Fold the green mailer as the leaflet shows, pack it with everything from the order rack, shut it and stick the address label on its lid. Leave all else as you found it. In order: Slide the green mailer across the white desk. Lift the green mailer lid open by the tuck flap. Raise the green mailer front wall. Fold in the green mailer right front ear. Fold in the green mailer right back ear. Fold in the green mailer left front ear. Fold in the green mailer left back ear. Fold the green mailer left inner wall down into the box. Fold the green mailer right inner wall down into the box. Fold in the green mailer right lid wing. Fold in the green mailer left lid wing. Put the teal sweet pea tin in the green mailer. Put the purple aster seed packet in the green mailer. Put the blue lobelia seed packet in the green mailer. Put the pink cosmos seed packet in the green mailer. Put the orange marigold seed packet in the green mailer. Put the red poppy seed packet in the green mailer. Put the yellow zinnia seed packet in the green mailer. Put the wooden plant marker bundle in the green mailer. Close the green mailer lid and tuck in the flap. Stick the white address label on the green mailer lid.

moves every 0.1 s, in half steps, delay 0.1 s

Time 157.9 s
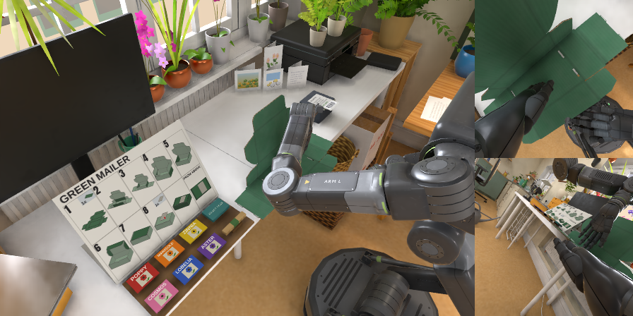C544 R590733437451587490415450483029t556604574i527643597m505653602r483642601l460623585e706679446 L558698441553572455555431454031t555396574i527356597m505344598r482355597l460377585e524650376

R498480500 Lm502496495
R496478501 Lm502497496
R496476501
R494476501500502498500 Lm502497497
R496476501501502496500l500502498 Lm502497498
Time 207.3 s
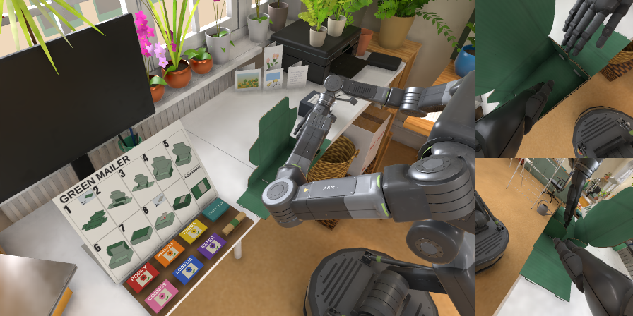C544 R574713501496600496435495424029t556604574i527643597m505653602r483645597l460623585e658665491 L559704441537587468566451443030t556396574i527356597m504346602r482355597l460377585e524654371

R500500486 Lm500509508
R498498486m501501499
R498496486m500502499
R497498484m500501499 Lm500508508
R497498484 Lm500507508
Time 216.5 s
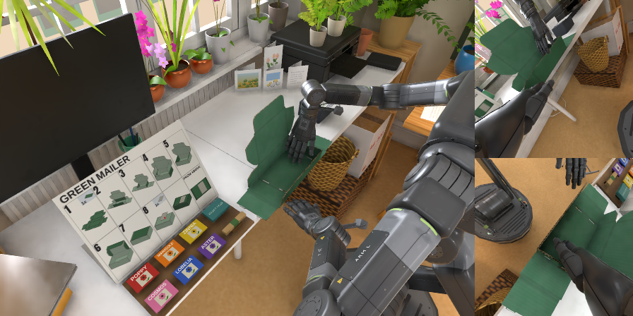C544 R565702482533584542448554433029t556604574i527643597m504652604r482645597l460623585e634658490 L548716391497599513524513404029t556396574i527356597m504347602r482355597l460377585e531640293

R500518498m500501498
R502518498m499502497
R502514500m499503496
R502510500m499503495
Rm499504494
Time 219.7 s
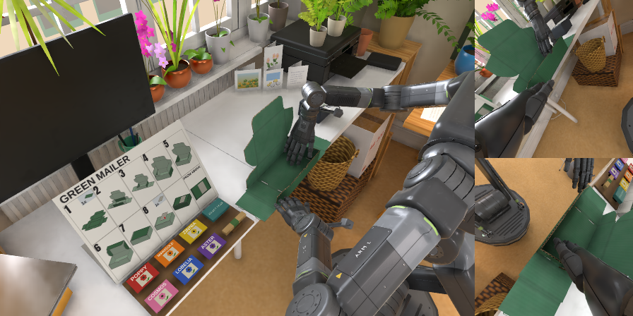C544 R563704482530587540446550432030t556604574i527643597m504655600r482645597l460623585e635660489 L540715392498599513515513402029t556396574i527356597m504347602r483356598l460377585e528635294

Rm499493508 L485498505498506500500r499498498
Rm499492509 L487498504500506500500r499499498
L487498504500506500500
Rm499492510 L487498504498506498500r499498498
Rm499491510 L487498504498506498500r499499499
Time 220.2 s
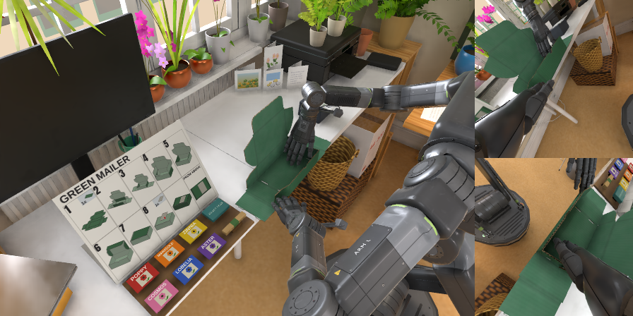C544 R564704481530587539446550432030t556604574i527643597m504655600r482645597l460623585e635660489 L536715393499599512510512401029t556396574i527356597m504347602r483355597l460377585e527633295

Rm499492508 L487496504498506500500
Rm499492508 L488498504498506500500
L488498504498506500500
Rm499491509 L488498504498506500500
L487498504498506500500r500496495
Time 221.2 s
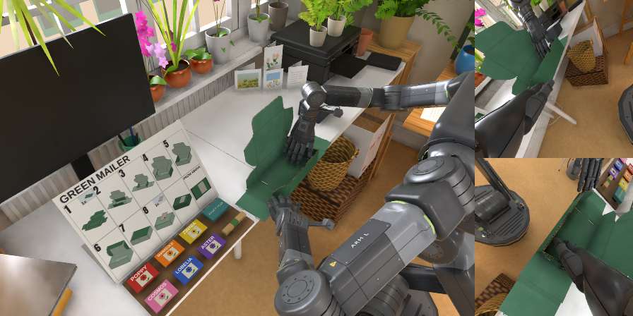C544 R563704481530587539446549432030t556604574i527643597m504654601r482645597l460623585e635660489 L530715394500600509499509400029t556396574i527356597m506347603r482355598l460377585e523630298

L487498508498506498500m497499498
L487498510498506500500r500501501
L487498510498506500500
L489498510498508500500
Rm499491509 L487498510498508500500m499499500
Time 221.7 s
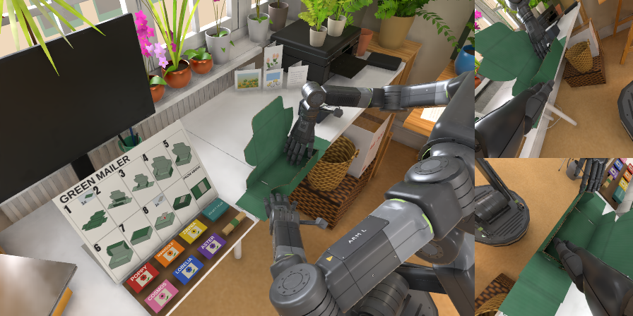C544 R563704481530587539446549432030t556604574i527643597m505654601r482645597l460623585e635660489 L528715395501600509494509401029t556396574i527356597m503347602r482355597l460377585e522629300

L489498510498508500500
L489498510498506500500m500499499
Rm499490510 L489498510498506500500
L489498510498506500500m500498497
L492496511500508500500
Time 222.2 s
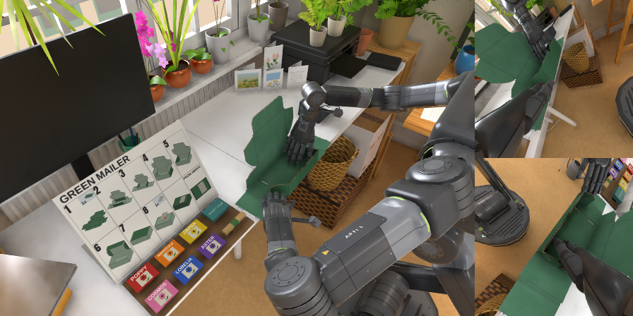C544 R563704481530587539446549432030t556604574i527643597m504654601r482645597l460623585e635660489 L525714397501600507487507401030t556396574i527356597m504347602r482355597l460377585e519628304

L492496511500508500500m500499498
L492496513500508500500
L492498511498508500500
Rm499490510 L492498511498508500500m501500500
L492498511500508500500m500499499
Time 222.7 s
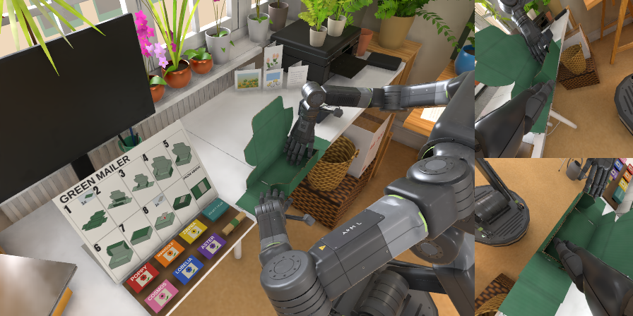C544 R563704481530587539446549432030t556604574i527643597m504654601r482645597l460623585e635660489 L523714400501600507481507402030t556396574i527356597m504347601r482355597l460377585e518628307

L492500513500508500500
L492500513500508500500m500499499
Rm499489510 L494500513498508500500m499500500
L494500513500506500500e492498515
L494500513500506500500
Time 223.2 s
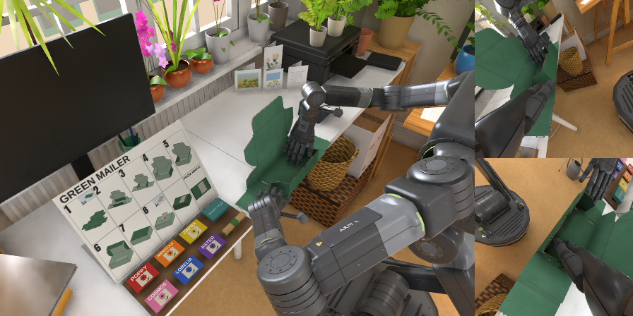C544 R563704481530587539446549432030t556604574i527643597m504654601r482645597l460623585e635660489 L521714402502600507475507404030t556396574i527356597m505347602r482355597l460377585e517629309

Rm500488511 L494498513500508500500m499500500
L496498513498508500500
L496500513498508500500m500500501
Rm499488512 L494500515500506500500
L494500515500508500500m500499499
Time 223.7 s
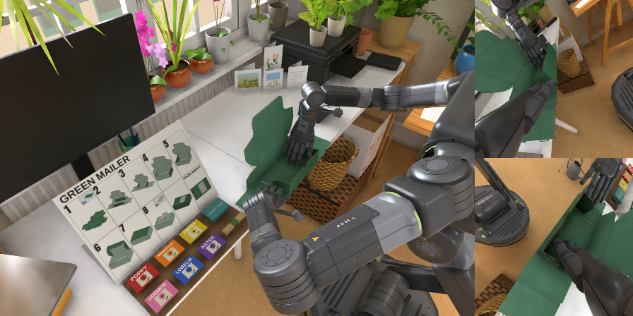C544 R563704481530587539446549432029t556604574i527643597m505653601r482645597l460623585e635660489 L520714405502600507468507405029t556396574i527356597m504347603r482355597l460377585e515630313

L496498515500508500500
Rm499488512 L496498515500506500500
L496498515500506500500m500498498
L496500515500506500500m500498498
Rm499489512 L496500515500508500500
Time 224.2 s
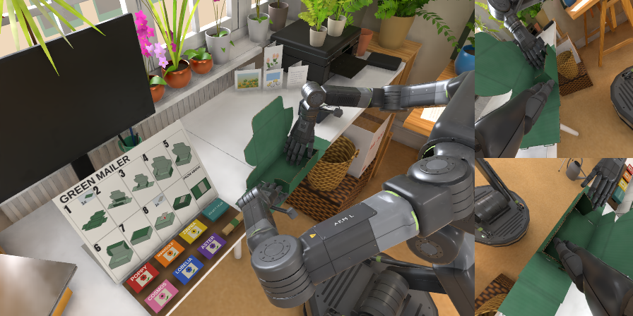C544 R563704481530587539446549432029t556604574i527643597m504653602r482645597l460623585e635660489 L518714408503600507463507407030t556396574i527356597m504347602r482355597l460377585e514631316

L498500514500508500500m500499498
L496498515500508500500
Rm499488512 L496498513498506500500m500501500
Rm499487512 L496498513498506500500m500501501
L496498515500508500500
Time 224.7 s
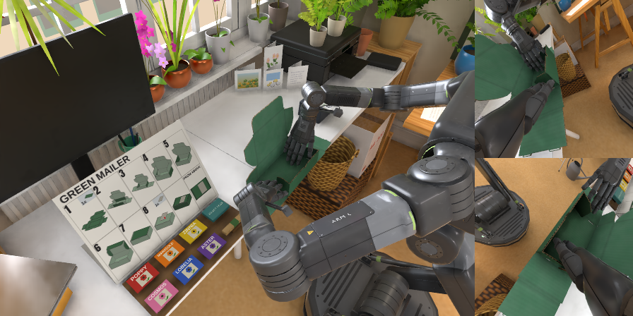C544 R563704481530587539446549432029t556604574i527643597m504653603r482645597l460623585e635660489 L518714411503600507458507410030t556396574i527357598m504346601r482355597l460377585e514633319

L499498516500508500500
Rm499490509 L498498514500508500500i500499498
L500498514498508500500
L500498514500508500500i500498498
L500498514500508500500i501500500
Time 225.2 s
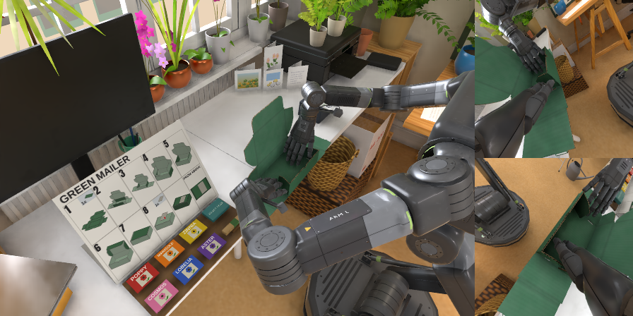C544 R563704481530587539446549432029t556604574i527643597m504653602r482645597l460623585e635660489 L517714414504600506452507413029t556396574i526357597m504347602r482355597l460377585e513634323

L500498514500508500500i501499500
L500498514500508502500i501499499
L502498512500506502500
L501496508500504500500i500499498
L501498506498504500500
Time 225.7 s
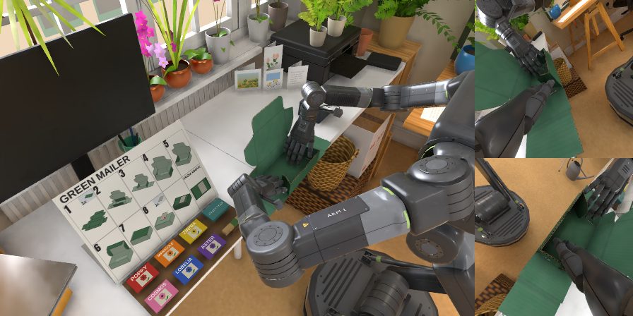C544 R563704481530587539446549432029t556604574i527643597m504653602r482645597l460623585e635660489 L517714417504600506447507416029t556396574i527358599m504347602r482355597l460377585e512635326

Li501497496
hold
Li501497495
hold
Li501497495
Li501497494
Rm499490511 Li501496494
L500498498500500500500i501496494
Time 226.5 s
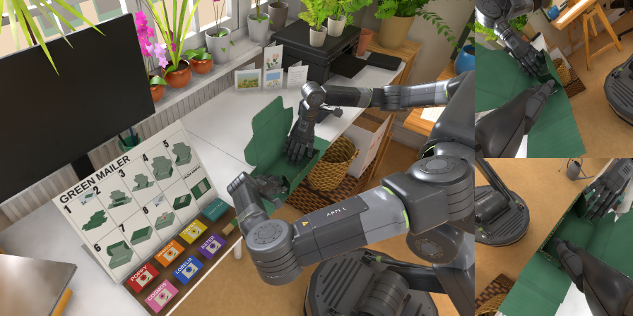C544 R563704481530587539446549432029t556604574i527643597m504653602r482645597l460623585e635660489 L517714417504600506445507416029t556396574i527358599m504347602r482355597l460377585e512635327

L495496493i501496493
Rm499491509 L485496484i501496492
L476496480i501495491
L469498473i501496491
L466498469498502500500i501501498e500492486
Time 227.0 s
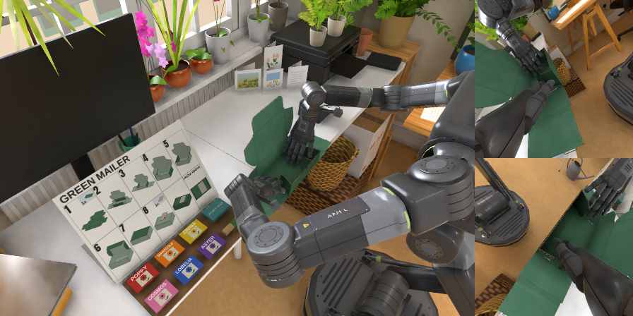C544 R563704481530587539446549432029t556604574i527643597m504654602r482645597l460623585e635660489 L514713414504600506445507416031t556396574i527353591m504347602r482355597l460377585e513635324

L464498467496500503500i500503505
L464494467494500503500i499504508
L460488468494500503500
L459486470492500503500i499502504
L464486476493500505500
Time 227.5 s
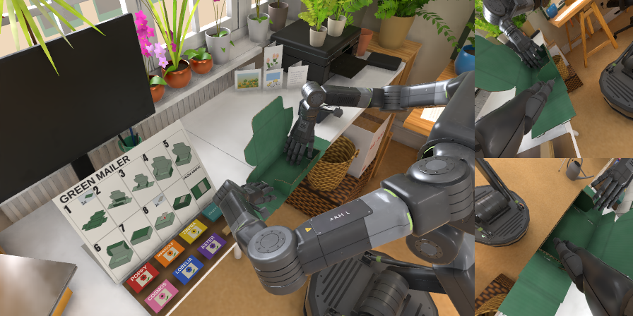C544 R563704481530587539446549432029t556604574i527643597m505654602r482645597l460623585e635660489 L506713407503600503445504417030t556396574i527356595m504347602r482355597l460377585e513633321

L478492487
L493496495
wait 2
Rm498491509 L500498502
L496496503
L490494502498498500500
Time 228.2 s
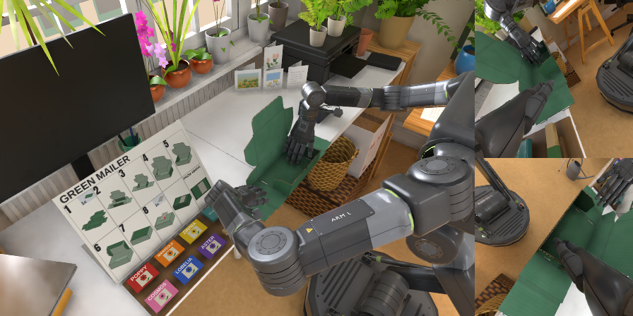C544 R563704481530587539446549432029t556604574i527643597m504654602r482645597l460623585e635660489 L501711403500600500445500416030t556396574i526357597m504347602r482355597l460377585e513632320

Rm499490509 L488494502
L488494500498498502500
L488496502498498502500
Rm499489510 L488494500
L488494502498498500500
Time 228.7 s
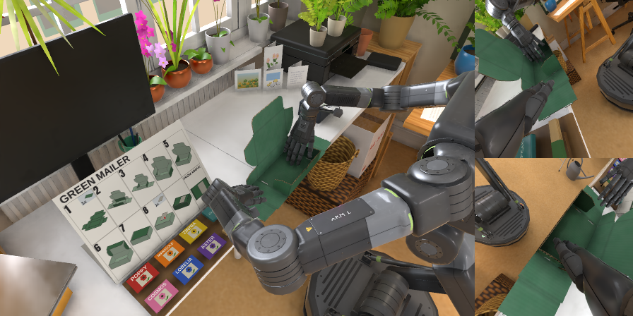C544 R563704481530587539446549432029t556604574i527643597m504653601r482645597l460623585e635660489 L497710403499600499446499416030t556396574i526357597m504347602r482355597l460377585e512631321

L490494500
L490494502498498500500
L490494500
L488494502498498502500
L488496500498498502500
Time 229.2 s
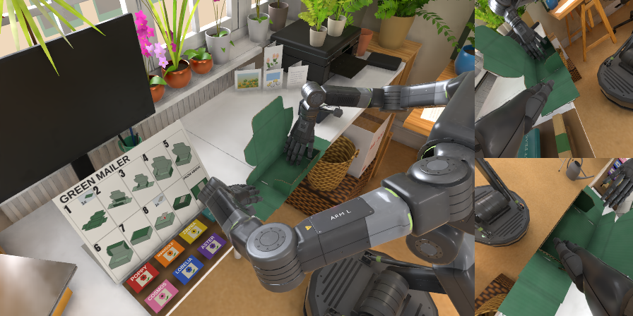C544 R563704481530587539446549432029t556604574i527643597m504653601r482645597l460623585e635660489 L495709403499600498447498415030t556396574i526357597m504347602r482355597l460377585e512631322

L488496502
Rm498490511 L488494500498498500500
L488494502498498500500
Rm498489511 L490494502
Rm498490511 L490496502498498502500e497492505
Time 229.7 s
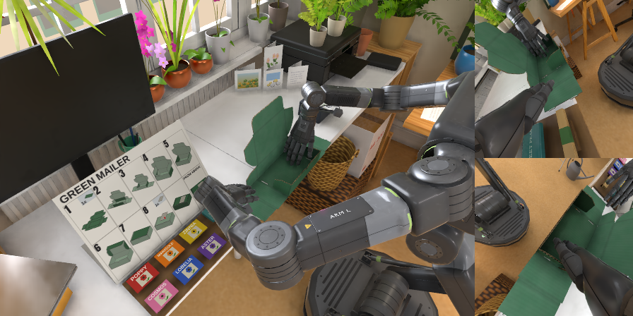C544 R563704481530587539446549432029t556604574i527643597m504654602r482645597l460623585e635660489 L491708403499600496449496414030t556396574i526357597m504347602r482355597l460377585e512631323

L488494500
L488494500498498502500
Rm499491509 L488494502498498500500
L488494502498498500500
L488496502498498500500
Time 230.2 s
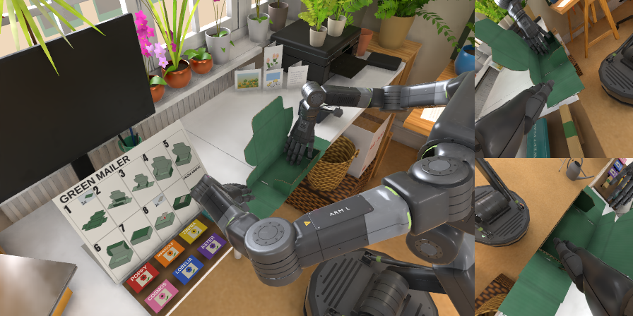C544 R563704481530587539446549432029t556604574i527643597m504653602r482645597l460623585e635660489 L488708403498600495450495413030t556396574i526357597m504347602r482355597l460377585e511630325

L488496502
L490496502498498502500
L488494502
L490494504
L491496508
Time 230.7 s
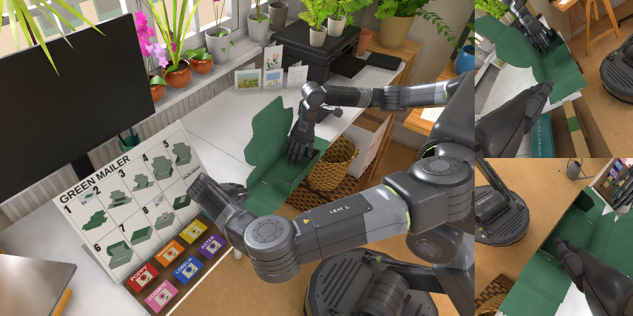C544 R563704481530587539446549432029t556604574i527643597m504654602r482645597l460623585e635660489 L485707403497600494452493413030t556396574i526357597m504347602r482355597l460377585e511630326

L493498509
L494500511
L494500511
Rm499491509 L494498511
L494498511
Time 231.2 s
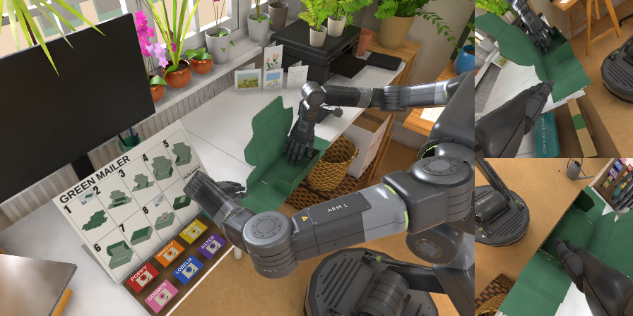C544 R563704481530587539446549432029t556604574i527643597m504654602r482645597l460623585e635660489 L484707405497600494452493413030t556396574i526357597m504347602r482355597l460377585e510630328

L494498511
L494498511
Rm498490509 L494498511
L494500513
L496500513
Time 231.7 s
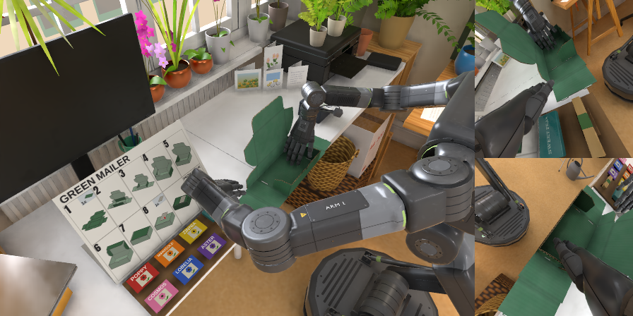C544 R563704481530587539446549432029t556604574i527643597m504654602r482645597l460623585e635660489 L482707407497600494452493413030t556396574i526357597m504347602r482355597l460377585e510631331

Rm498490510 L496500513
Rm498489510 L496500513
L496500513
Rm499489511 L496500513
L498500512
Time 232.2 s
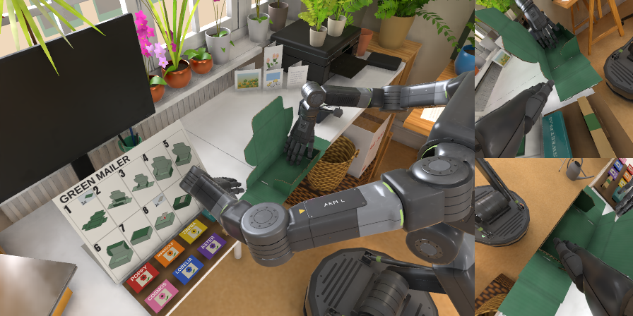C544 R563704481530587539446549431029t556604574i527643597m504653601r482645597l460623585e635660489 L480707410497600494452493413030t556396574i526357597m504347602r482355597l460377585e510632335

L500500512
L506502513
L508502513
Rm498489511 L510502511
Rm498489512 L510502511
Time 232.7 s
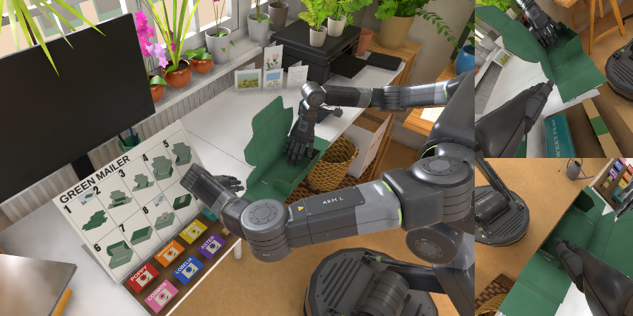C544 R563704481530587539446549432029t556604574i527643597m504653601r482645597l460623585e635660489 L481708413497600494452493413030t556396574i526357597m504347602r482355597l460377585e510633337

L510504511
Rm498489511 L510504513
Rm498490510 L510502513
L510502513e499494508
L508502511
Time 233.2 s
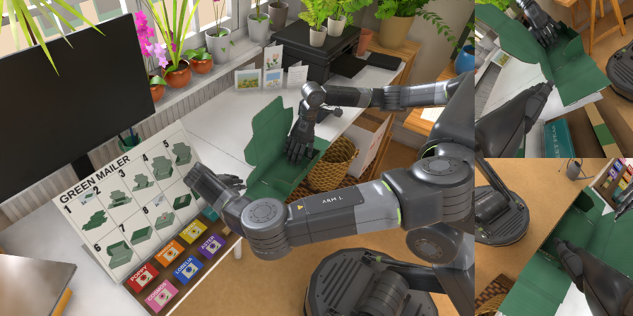C544 R563704481530587539446549431029t556604574i527643597m504653603r482645597l460623585e635660489 L483709416497600494452493413030t556396574i526357597m504347602r482355597l460377585e510633339

R509512505m498491509 L508500511500498500500
L508502511
L510502513
Rm499491509 L510502511
L511500504
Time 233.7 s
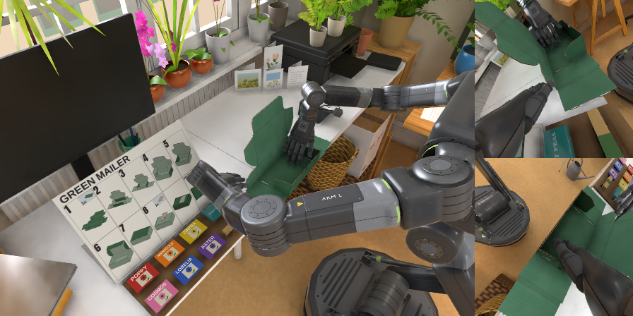C544 R563704481530587539446549432029t556604574i527643597m504653602r482645597l460623585e635660489 L484710418497600494452493412030t556396574i526357597m504347602r482355597l460377585e510633340

L512498498
Rm499491509 L511498492500502500500
L513498492
L511498492502502500500
L511500494502504500500
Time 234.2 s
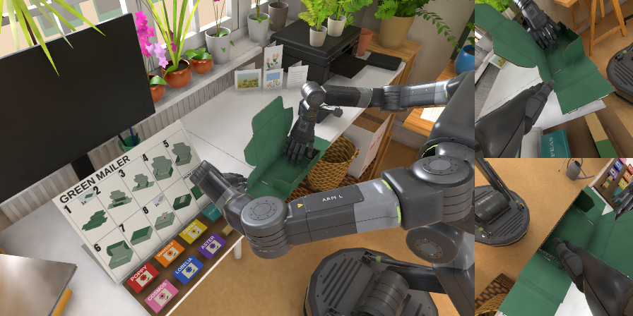C544 R563704481530587539446549432029t556604574i527643597m504653602r482645597l460623585e635660489 L487710417497600494452493413030t556396574i526357597m504347602r482355597l460377585e510633338

Rm499490509 L511502494504504497500i501499499
L513502494504504497500
L513502494504504497500i501499498
L513502494502506500500
L515502495502506498500
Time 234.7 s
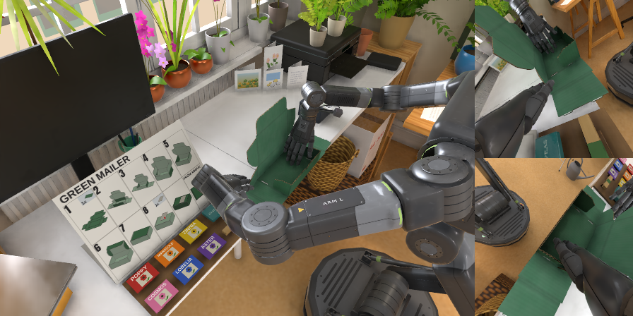C544 R563704481530587539446549432029t556604574i527643597m504653601r482645597l460623585e635660489 L489711416499600497449497414030t556396574i526356596m504347602r482355597l460377585e510634336

L516502497502506498500i501501501
L516500499504504497500
Rm499490510 L516500499504504499500
L516500499504504499500i502501501
L514500500502506498500
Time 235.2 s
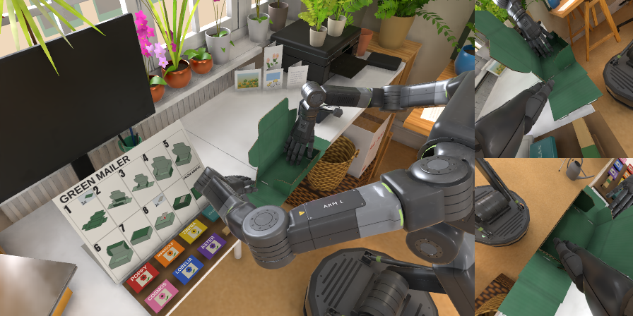C544 R563704481530587539446549432029t556604574i527643597m504653601r482645597l460623585e635660489 L492712415500600499446499416030t556396574i526356596m504347602r482355597l460377585e511634334

Rm499490511 L514502500502506498500i503501501
L514502500502506498500i503501501
L514502500504504499500i503501501
L514500500502504500500i502501501
Rm498490510 L514500500502504500500
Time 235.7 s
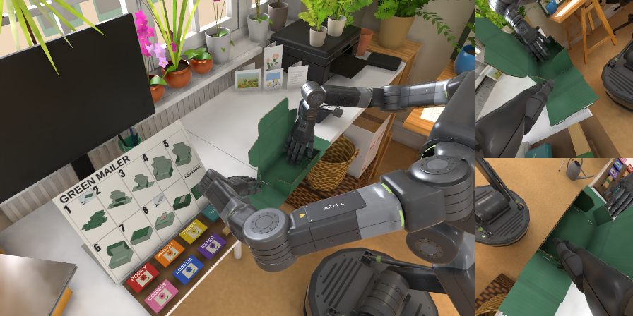C544 R563704481530587539446549432029t556604574i527643597m504653602r482645597l460623585e635660489 L495712415502600501443502418029t556396574i527358598m504347602r482355597l460377585e511635333

L514500500502504498500
L514500498502504498500
L514500498
Rm499490509 L516500497502504500500i501499500
L516500497i500499499
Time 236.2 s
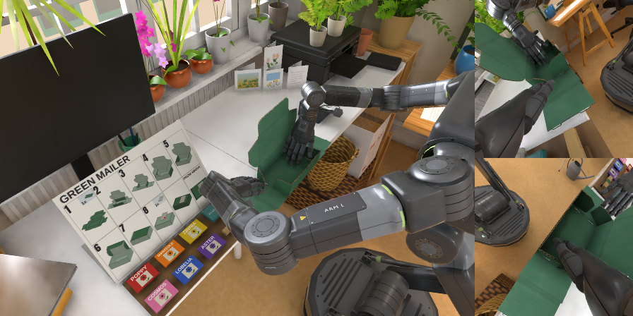C544 R563704481530587539446549432029t556604574i527643597m504653602r482645597l460623585e635660489 L498713415503600503441504419028t556396574i528359599m504347602r482355597l460377585e512636332

L516500497502504500500i500498498
L514500498502504498500m500500501
Rm499490510 L514500498m502500500
L514500498502504498500i499500500
L514500500502504500500m502499498
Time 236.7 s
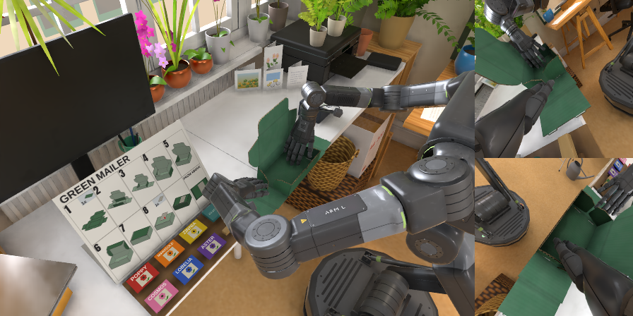C544 R563704481530587539446549432029t556604574i527643597m504653602r482645597l460623585e635660489 L501713414504600504439506421029t556396574i528356597m503348603r482355597l460377585e512637330

L515500504502504500500m502498498
L513498506m502499499
L513498506500504500500m502499499
Rm499489511 L511498508500506500500m501499499e495496509
L512500510500506500500
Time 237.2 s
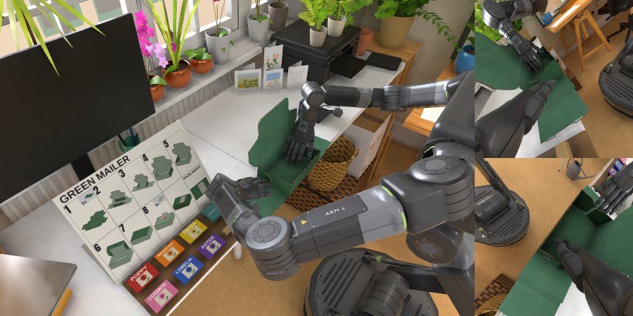C544 R563704481530587539446549432029t556604574i527643597m504653602r482645597l460623585e635660489 L504713414505600505437507423029t556396574i527357597m505347603r482355597l460377585e512637330

L510498511500506500500
Rm499490511 L512498510500506500500
L512498510m500499499
L514500510500504500500
Rm499491509 L513500508500504500500
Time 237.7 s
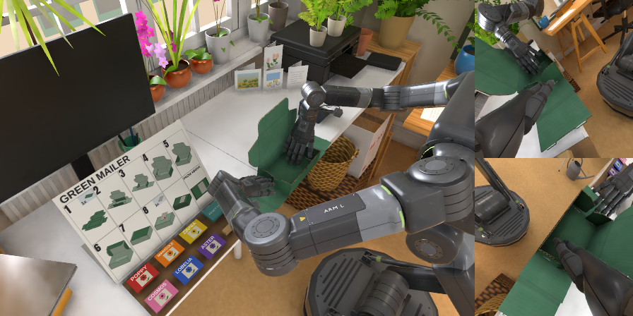C544 R563704481530587539446549432029t556604574i527643597m504653603r482645597l460623585e635660489 L506713417505600505434507426030t556396574i527357597m505347602r482355597l460377585e512637333

L513500508500506500500m500499499
L513498508
L513498508500504500500m500499498
L513496508500504500500m499500500
Rm499491508 L513498508498506500500
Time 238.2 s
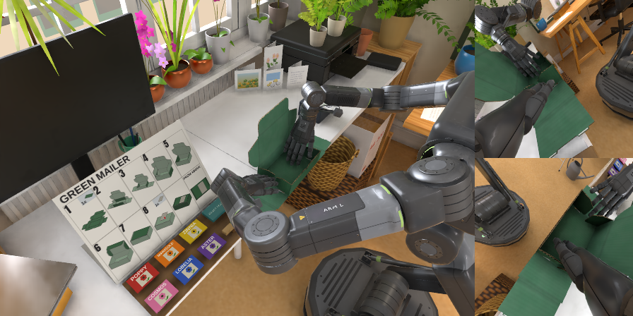C544 R563704481530587539446549432029t556604574i527643597m504653602r482645597l460623585e635660489 L509714418505600505431508428030t556396574i526357597m505346601r482356598l460377585e512638334

L513498508m500501501r500499499
Rm499491509 L513500508500504500500m500501501
L513498508r500499498
Rm499490510 L515498508
L515498508i501500499
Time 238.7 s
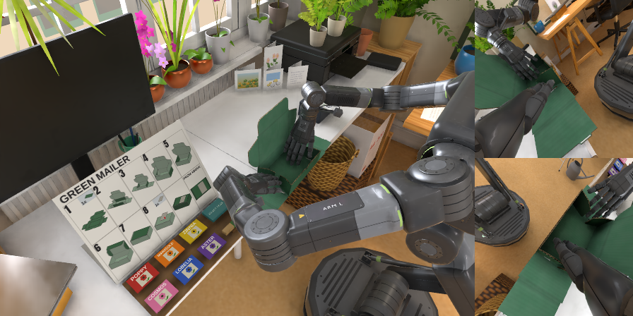C544 R563704481530587539446549432029t556604574i527643597m504654602r482645597l460623585e635660489 L512714419506600505429508430030t556396574i526357597m504347602r483356598l460377585e511638335

L513498508r500499499
L511500506i501499499r499500500
L507500505i501500500
hold
Li501499499
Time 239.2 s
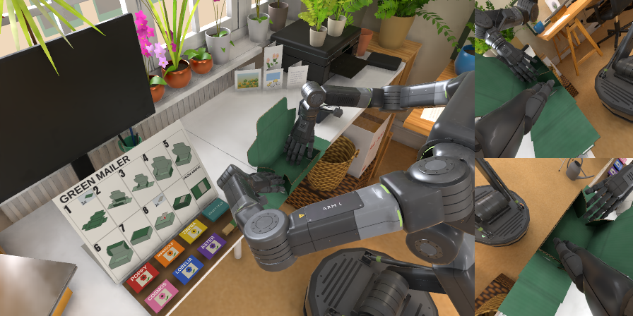C544 R563704481530587539446549432029t556604574i527643597m504653602r482645597l460623585e635660489 L514714421506600505429508430029t556396574i527357597m504347602r482356598l460377585e512638335

Rm499491509 L502498502i501500500r499500500
Li501499499
hold
Lr500499500
hold
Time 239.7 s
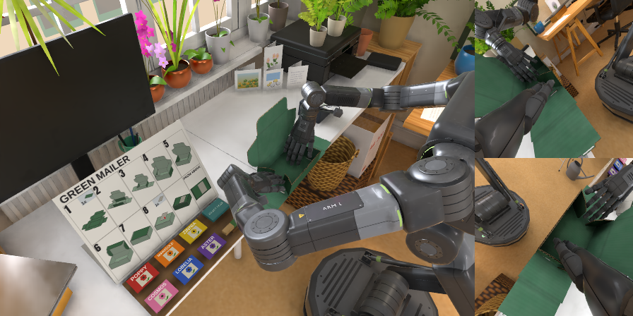C544 R563704481530587539446549432029t556604574i527643597m504653602r482645597l460623585e635660489 L514714421506600505429508430029t556396574i527357597m504347602r482356598l460377585e512638335

Li500498498r500498499
Lr500499499
L498498498498500502500r500501501
L492498491r500499498
L485498480498496502500r500502502
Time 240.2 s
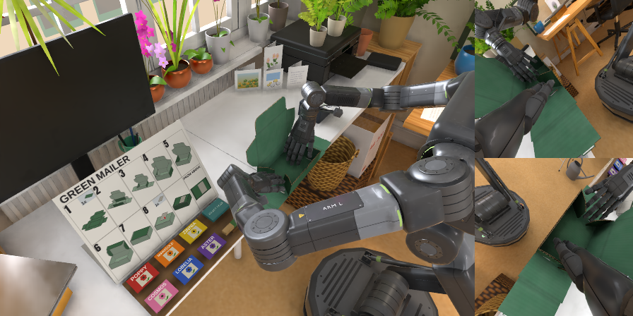C544 R563704481530587539446549432029t556604574i527643597m504653602r482645597l460623585e635660489 L514714421505600505429507430030t556396574i527356596m504347602r483356600l460377585e511638335

Rm499491510 L479498473498492500500r499497496
L474500466500488500500r499496494e501488469
L469500462500484500500i500501501r499495494
L472498456500480500500r500500499
Rm499490510 L479492449502476500500
